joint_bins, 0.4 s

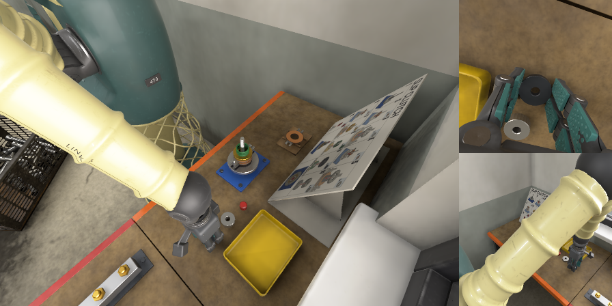R joints 138 14 12 113 -37 -32 -59, 683 -209 21, 0 0 -100, -100 -3 0, 43. Torso joints 608. Base. Camera 874 -261 588, -47 40 -79, 71 70 -7

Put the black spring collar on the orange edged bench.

129 128 128 128 128 128 128 130 128 128 128 128
